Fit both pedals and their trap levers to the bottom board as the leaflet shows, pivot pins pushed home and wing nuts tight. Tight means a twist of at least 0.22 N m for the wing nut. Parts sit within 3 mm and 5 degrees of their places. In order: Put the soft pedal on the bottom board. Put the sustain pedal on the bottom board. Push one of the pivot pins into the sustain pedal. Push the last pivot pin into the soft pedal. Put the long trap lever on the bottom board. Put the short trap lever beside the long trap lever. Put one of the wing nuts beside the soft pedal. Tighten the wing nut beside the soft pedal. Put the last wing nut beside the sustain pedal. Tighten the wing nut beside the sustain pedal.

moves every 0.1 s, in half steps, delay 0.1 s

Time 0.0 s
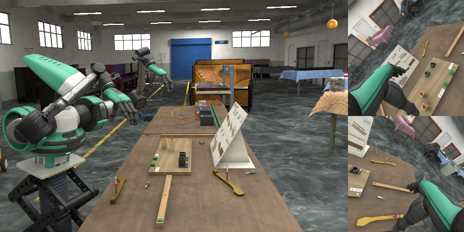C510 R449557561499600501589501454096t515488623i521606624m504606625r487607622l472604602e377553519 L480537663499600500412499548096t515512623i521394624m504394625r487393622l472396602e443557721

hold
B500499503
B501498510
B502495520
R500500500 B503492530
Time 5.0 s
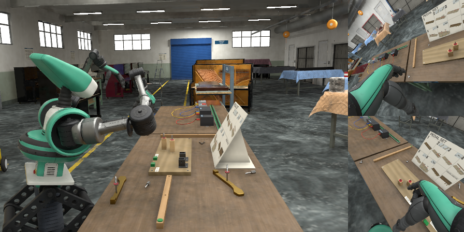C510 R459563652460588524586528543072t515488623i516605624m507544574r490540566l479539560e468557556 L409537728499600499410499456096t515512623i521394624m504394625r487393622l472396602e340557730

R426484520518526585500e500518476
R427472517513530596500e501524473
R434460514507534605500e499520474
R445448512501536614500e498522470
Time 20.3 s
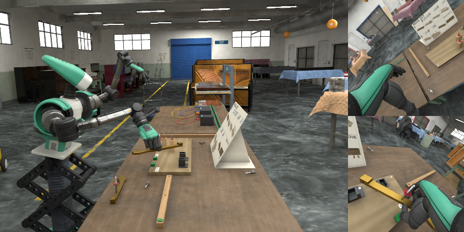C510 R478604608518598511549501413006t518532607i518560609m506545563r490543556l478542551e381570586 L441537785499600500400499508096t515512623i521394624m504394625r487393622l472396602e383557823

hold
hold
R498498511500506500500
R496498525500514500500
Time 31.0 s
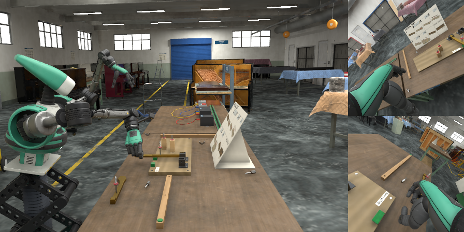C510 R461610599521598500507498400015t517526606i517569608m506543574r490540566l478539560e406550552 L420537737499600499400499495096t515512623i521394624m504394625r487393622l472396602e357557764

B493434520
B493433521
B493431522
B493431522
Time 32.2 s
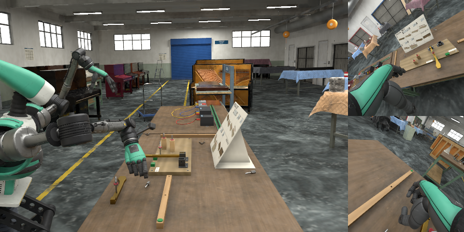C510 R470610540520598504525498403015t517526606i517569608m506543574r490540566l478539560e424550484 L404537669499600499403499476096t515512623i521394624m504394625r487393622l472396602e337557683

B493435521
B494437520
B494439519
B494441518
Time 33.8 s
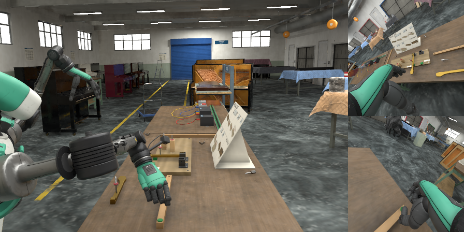C510 R490610483519598507543498410015t517526606i517569608m506543574r490540566l478539560e454550422 L401537597499600499409499458096t515512623i521394624m504394625r487393622l472396602e332557601

B498485505
B499489504
B499493502
hold
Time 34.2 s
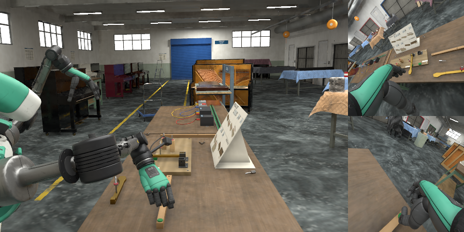C510 R492610478519598508545498411015t517526606i517569608m506543574r490540566l478539560e457550417 L401537591499600499410499457096t515512623i521394624m504394625r487393622l472396602e332557594

hold
hold
hold
hold
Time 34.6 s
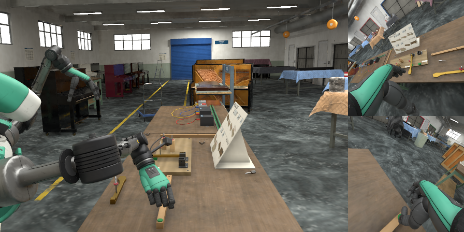C510 R492610478519598508545498411015t517526606i517569608m506543574r490540566l478539560e457550416 L401537590499600499410499457096t515512623i521394624m504394625r487393622l472396602e332557594

hold
Lm500502500
Li498500500m500519499r500511501l500502501
Li496500500m500544485r500542494l502524507
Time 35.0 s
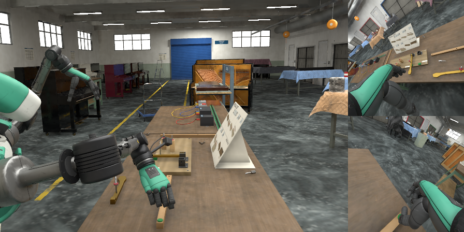C510 R492610478519598508545498411015t517526606i517569608m506543574r490540566l478539560e457550416 L401537590499600499410499457096t515512623i521394624m504394625r487393622l472396602e332557594

Li495500500m501556462r502564467l506554496
Lm502542456r503552448l507562468
Li498500500m502519468r502525456l504538454
Lm501504487l502512463
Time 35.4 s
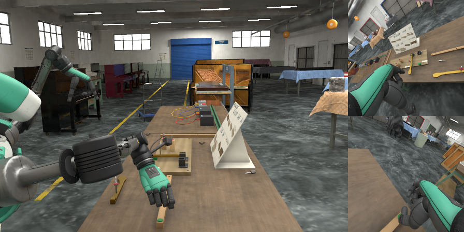C510 R492610478519598508545498411015t517526606i517569608m506543574r490540566l478539560e457550416 L401537590499600499410499457073t515512623i516395624m505452592r489457592l477449598e332557594

Lm501501494r500500495l500499483
Li500501500m500500495r500499495l501500494
L504508495500502500500t500494501i500506501
L510524490499504498500t500489501i500511501e479504498
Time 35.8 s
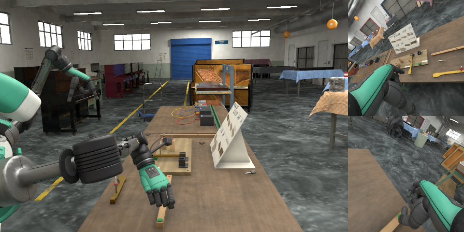C510 R492610478519598508545498411015t517526606i517569608m506543574r490540566l478539560e457550416 L401537590499600499410499457072t515512623i516395624m506457577r490461570l478461561e332557594

L520542483497506500500t500488501i499515498e472508498
L530556477496510498500t500489499i499514492
L539572468493514497500t500489493i500513485
L547586462493516497500t500487485i501511485
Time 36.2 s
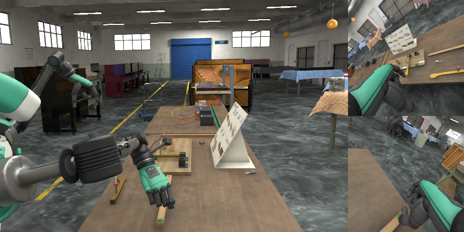C510 R492610478519598508545498411015t517526606i517569608m506543574r490540566l478539560e457550416 L405545587500600498408499461050t515499624i515413622m506456574r490460567l479461559e328559594

L551596457492518496500t501489484i502510490
L554598455491518497500t501491488i502510496
L554600452491518497500t501489495i500503500
L556602454491518497500t500496500
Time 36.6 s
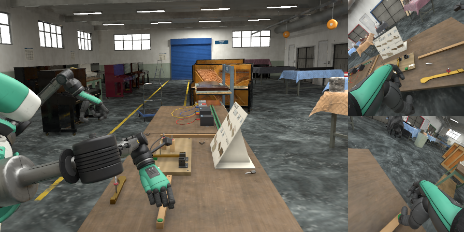C510 R492610478519598508545498411015t517526606i517569608m506543574r490540566l478539560e457550416 L415564578501600492404499473028t516484608i517426607m506457574r490460567l479461559e324564593

L556602454493518497500t500496499i501506499m500500499r500500498l500500499
L554598455493518497500t500501500i501503500m500500501r500500499l500500501
L552598456493518497500t500498499i500502500m500500501l500500501
L549602458492518499500m500500501l500500501
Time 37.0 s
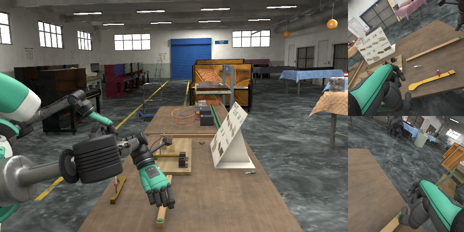C510 R492610478519598508545498411015t517526606i517569608m506543574r490540566l478539560e457550416 L427585569500599487401498485019t517478607i517432607m506457574r490460565l479461559e327569594

L546600461493516497500t500495498i500505498m500500498r500500499l500500499
L543594463493514497500t500499500i500499500m500500499r500500501l500500499
L536584468493512497500i500499500
L527572476494510499500m500500501r500500501l501500500
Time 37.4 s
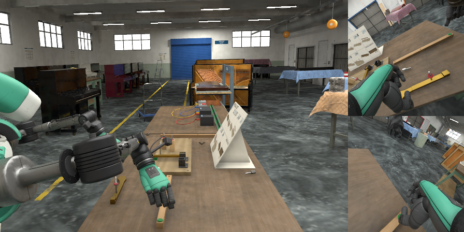C510 R492610478519598508545498411015t517526606i517569608m506543574r490540566l478539560e457550416 L437605560499598482400499497015t517475606i517433607m506457573r490460565l478461559e333575594

L519556485497508500500e516514499
L510544493499506498500
L505526497
hold
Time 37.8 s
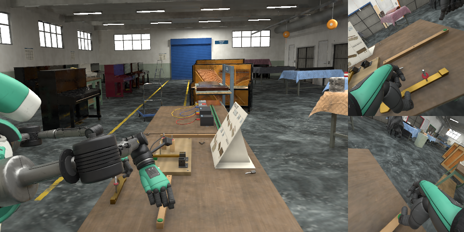C510 R492610478519598508545498411015t517526606i517569608m506543574r490540566l478539560e457550416 L441618557498598479400499504018t516476606i517430607m506457574r490460566l479461559e337579594

hold
hold
hold
L500508500
L500516500
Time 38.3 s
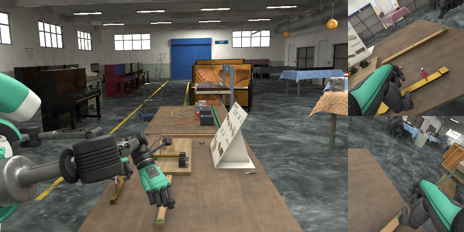C510 R492610478519598508545498411015t517526606i517569608m506543574r490540566l478539560e457550416 L441619556499598479400499504018t516476606i517430607m506457574r490460566l479461559e337580594

L500524500
L500528500
L500530500
L498528501
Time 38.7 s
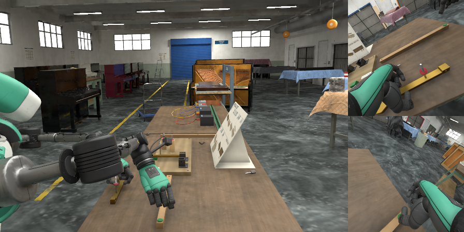C510 R492610478519598508545498411015t517526606i517569608m506543574r490540566l478539560e457550416 L441625556498598479400499504018t516476606i517430607m506457574r490460566l479461559e337581594

L498520501
L499512498
L499506498
hold
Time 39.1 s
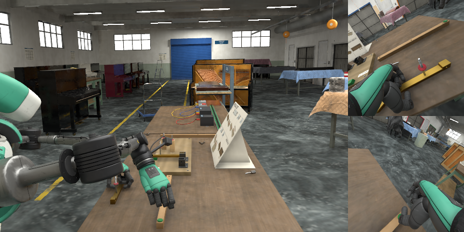C510 R492610478519598508545498411015t517526606i517569608m506543574r490540566l478539560e457550416 L441629556498598479400499504018t516476606i517430607m506457574r490460566l479461559e336582593

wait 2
L500500500t501495500i500505500
L500502503
hold
Li500505500
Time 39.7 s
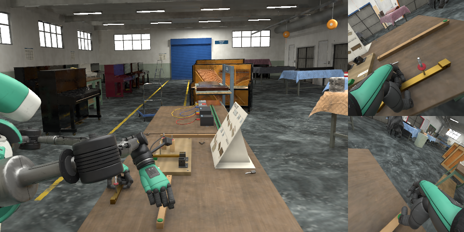C510 R492610478519598508545498411015t517526606i517569608m506543574r490540566l478539560e457550416 L441629557498598479400499504013t517473606i517434608m506457574r490460566l479461559e336582593

Lt500499500
Lt500498500i501505500
Lt500497500i500500499
Lt500496500i500499500
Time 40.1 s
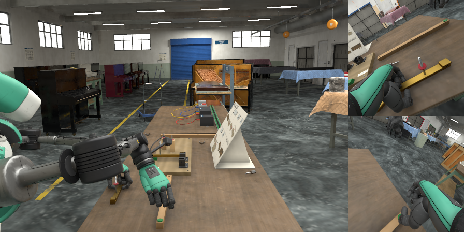C510 R492610478519598508545498411015t517526606i517569608m506543574r490540566l478539560e457550416 L441629557498598479400499504008t517471606i518438608m506457574r490460566l479461559e336582593

Lt500496500i500499500
Lt500498500
Lt501495497i501507497m500500499r500500499l500500499
Lt501489493i502513493m500500497r500500497l500500498
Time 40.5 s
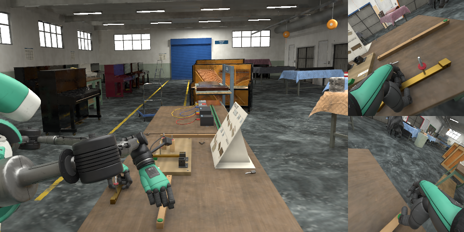C510 R492610478519598508545498411015t517526606i517569608m506543574r490540566l478539560e457550416 L441629557498598479400499504005t517467606i518437608m506457574r490460566l479461559e336582593

L502492499t502484491i503517490l500500497
L500480500m500500497r500500497
L500466500t502482490i503517490m500500497r500500497l501499497
L500456500i500517490m500500497r500500497
L501448502500496500500m500500497r500500497l501499498
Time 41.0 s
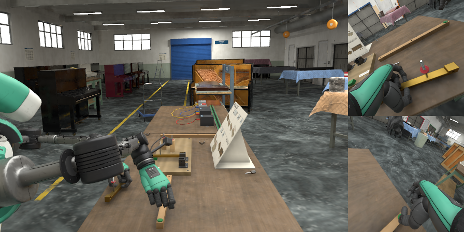C510 R492610478519598508545498411015t517526606i517569608m506543574r490540566l478539560e457550416 L441628557498598479400499504004t518467606i522439608m506457571r490460563l479461556e336582594

L503446505500490500500m500500497r500500497l500500498
L509454513500482500500
L515462521500476500500m500500497r500499497l500500498
L520468532500470500500
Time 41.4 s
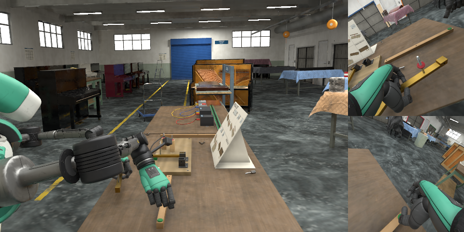C510 R492610478519598508545498411015t517526606i517569608m506543574r490540566l478539560e457550416 L442617558500598479400499497004t518467607i518439609m506456567r490460559l479460553e337580594

L523470540500466500500
L528474547500462500500t502482489m500499498r500499499l500499499
L531476552500458500500
L534476559500456500500e529492499
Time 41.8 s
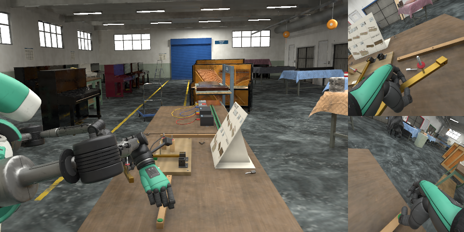C510 R492610478519598508545498411015t517526606i517569608m506543574r490540566l478539560e457550416 L447612566505598479404499474004t518467607i518439609m506456564r490459557l479460552e340579594

L535476561502456499500m500499499r499499499l500499500e533492499
L536476562502454499500e537494496
L536478562500454500500
L537480564500454500500
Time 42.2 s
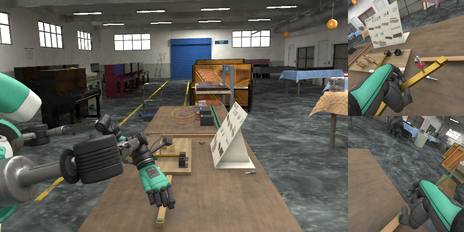C510 R492610478519598508545498411015t517526606i517569608m506543574r490540566l478539560e457550416 L455608579511598481417499444005t518467607i518439609m506455562r490458556l478458551e347578594

L538482561502456499500
L538484561503454500500
L539486563503454500500
L538490561502454499500
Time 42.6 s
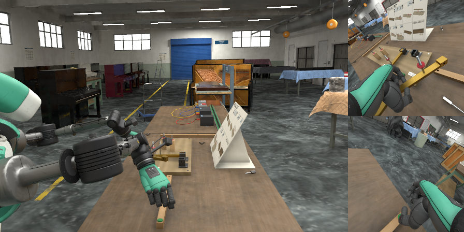C510 R492610478519598508545498411015t517526606i517569608m506543574r490540566l478539560e457550416 L463605593517598486440499420005t518467607i518439609m506455562r490458556l478458551e357578591

L537492560502454499500
L532498553500456500500
L529502545501460502500e557488473
L522508536503466500500e546490475
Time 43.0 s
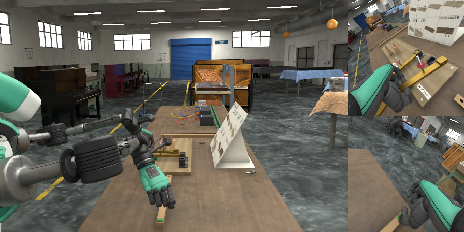C510 R492610478519598508545498411015t517526606i517569608m506543574r490540566l478539560e457550416 L471605605520598492469498405005t518467607i518439609m506455562r490458556l478458551e370577587

L516512526503472500500e537494479
L509514516502480499500e524500486
L505514507502486499500e515504490
L501506502502492499500
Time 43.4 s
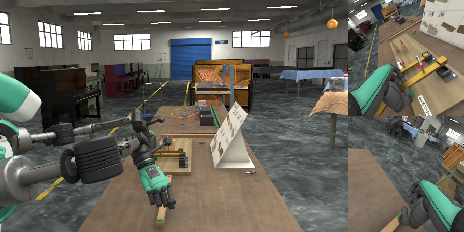C510 R492610478519598508545498411015t517526606i517569608m506543574r490540566l478539560e457550416 L475608612521598496489499401005t519467607i518439609m506455562r490458556l478458551e378576582

hold
hold
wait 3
L498492497
hold
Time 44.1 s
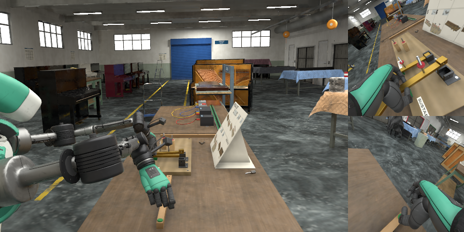C510 R492610478519598508545498411015t517526606i517569608m506543574r490540566l478539560e457550416 L475610612521598498492499400005t519467607i518439609m506455562r490458556l478458551e379576582

hold
hold
L496498498500504500500t500482489i504518488r500499500
L496504498500506503500
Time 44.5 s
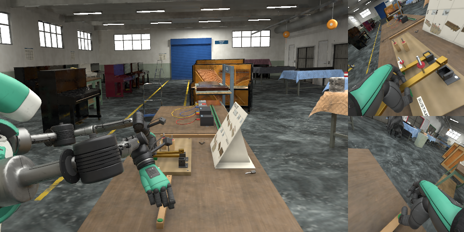C510 R492610478519598508545498411015t517526606i517569608m506543574r490540566l478539560e457550416 L475610612521598498492499400005t519467607i518439609m506455562r490458556l478458551e379576582

L496508498500508503500
L498508497501510502500
L496506498501510502500
L497504500
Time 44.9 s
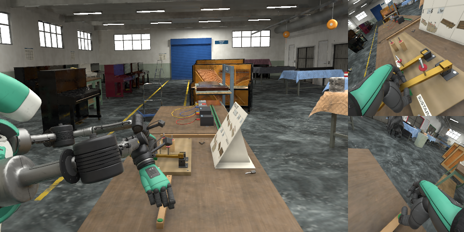C510 R492610478519598508545498411015t517526606i517569608m506543574r490540566l478539560e457550416 L475613611520598497486499401005t517467607i518439609m506455562r490457556l478458551e377577582

hold
L499496498500502500500
hold
hold
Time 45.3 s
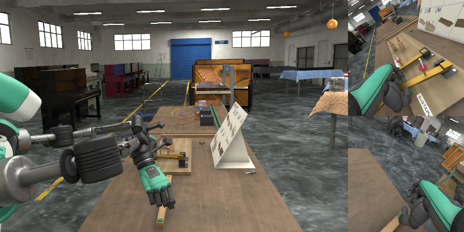C510 R492610478519598508545498411015t517526606i517569608m506543574r490540566l478539560e457550416 L475614611519598496484499401005t517467607i518438609m506455562r490457556l478458551e377578583

L499492498500496500500
L498492497502494499500
L499492496500492497500
L499492498500488497500
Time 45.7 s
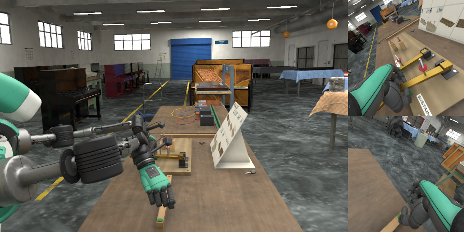C510 R492610478519598508545498411015t517526606i517569608m506543574r490540566l478539560e457550416 L475613611519598497486500401005t516467607i518438609m506455562r490457556l478458551e377578582

L499492498500488497500
L499492498502490499500
L499494498502492499500
L499494498502494499500
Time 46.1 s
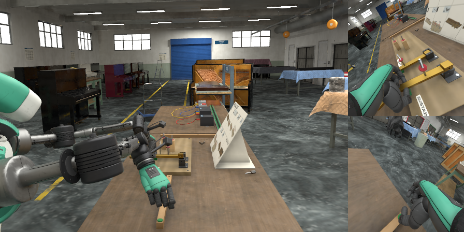C510 R492610478519598508545498411015t517526606i517569608m506543574r490540566l478539560e457550416 L475613611521598499494500400005t516467607i518438609m506455562r490457556l478458551e378578582

L498494497
hold
hold
hold
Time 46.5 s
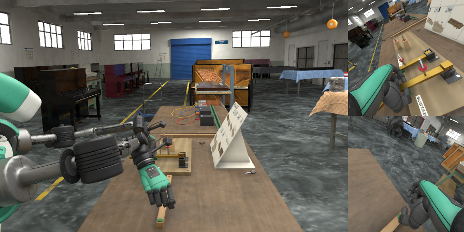C510 R492610478519598508545498411015t517526606i517569608m506543574r490540566l478539560e457550416 L475613611521598500496501400005t516467607i518438609m506455562r490457556l478458551e379578581

L500498500498498501500
L501504502500496503500
L500506503
L498504504
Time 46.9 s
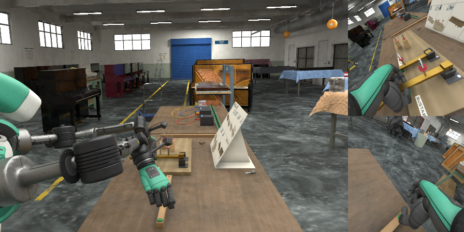C510 R492610478519598508545498411015t517526606i517569608m506543574r490540566l478539560e457550416 L475614611520598500498500400005t516467607i518438609m506455562r490457556l478458551e380578580

L497500500
L498498494
L498502494t504482489
L499508498
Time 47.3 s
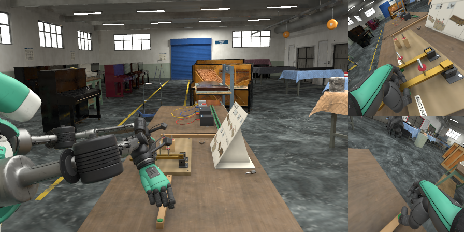C510 R492610478519598508545498411015t517526606i517569608m506543574r490540566l478539560e457550416 L475615611520598500498501400005t516467607i518438609m506455562r490457556l478458551e380578580

L498512501
L498512501
L498510501
L500506500
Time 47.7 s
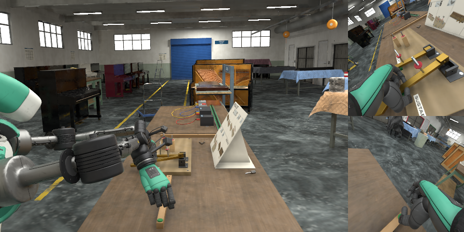C510 R492610478519598508545498411015t517526606i517569608m506543574r490540566l478539560e457550416 L475619612520598500498501400005t518467607i518439609m506455562r490457556l478458551e380580580

hold
L503500498
hold
hold
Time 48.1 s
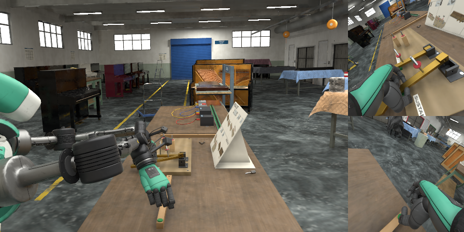C510 R492610478519598508545498411015t517526606i517569608m506543574r490540566l478539560e457550416 L475619612520598500498501400005t518467607i518439609m506455562r490457556l478458551e380580580

hold
L500496497500502503500
L500492497499504506500
L500486497500506507500
L500480497501508509500
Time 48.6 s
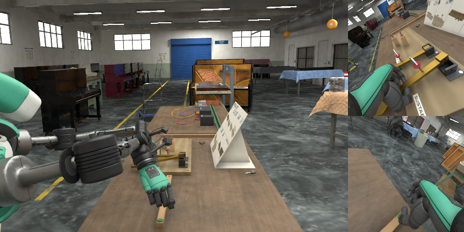C510 R492610478519598508545498411015t517526606i517569608m506543574r490540566l478539560e457550416 L475619611519598499496500400005t518467607i518439609m506455562r490457556l478458551e381580580

L498476497501508512500
L496476498501508512500
L496478498500508510500
L499480498500508507500
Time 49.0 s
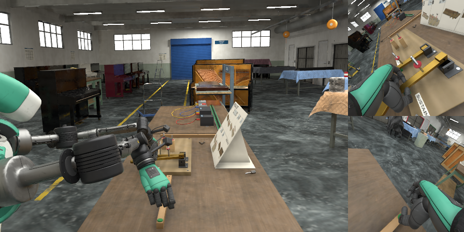C510 R492610478519598508545498411015t517526606i517569608m506543574r490540566l478539560e457550416 L475616611511599499491500400005t519467607i518439609m506455562r490457556l478458551e383578578

L499484498500506507500t500482489
L497488500
L496490498
L497492500501500502500
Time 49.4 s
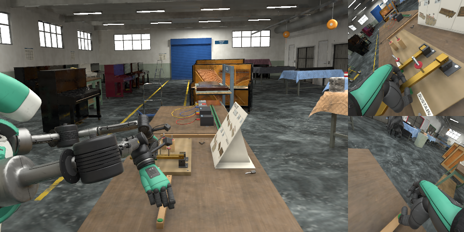C510 R492610478519598508545498411015t517526606i517569608m506543574r490540566l478539560e457550416 L475614611506600498486499401005t518467607i518439609m506455562r490457556l478458551e384576578

hold
hold
L499496498500496497500
L497496500499494496500e497496502
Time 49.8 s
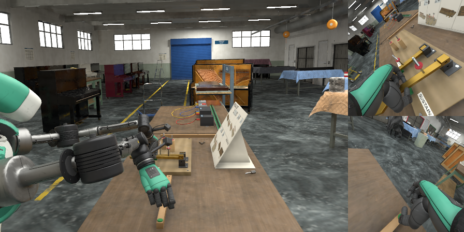C510 R492610478519598508545498411015t517526606i517569608m506543574r490540566l478539560e457550416 L475614611505600499487500401005t518467607i518439609m506455562r490457556l478458551e384576577

L498500501
L500500503
L498502497
L498500494
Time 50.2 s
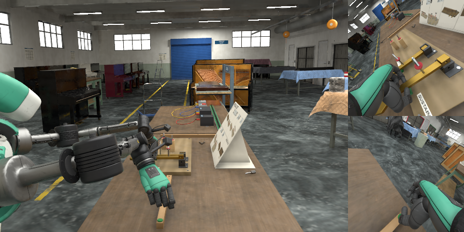C510 R492610478519598508545498411015t517526606i517569608m506543574r490540566l478539560e457549416 L475615611507600499489499401005t518467607i518439609m506455562r490457556l478458551e384576578

L498502497
L497506500
L498512501
L498514501
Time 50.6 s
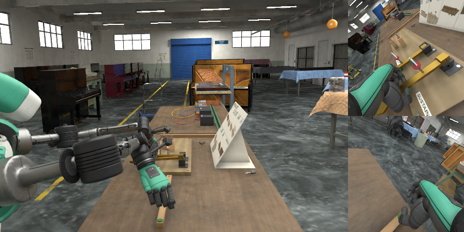C510 R492610478519598508545498411015t517526606i517569608m506543574r490540566l478539560e457549416 L475617611507600499489499401005t518467607i518439609m506455562r490457556l478458551e384577578

L500510500
L500504500
L502500499
L503502498
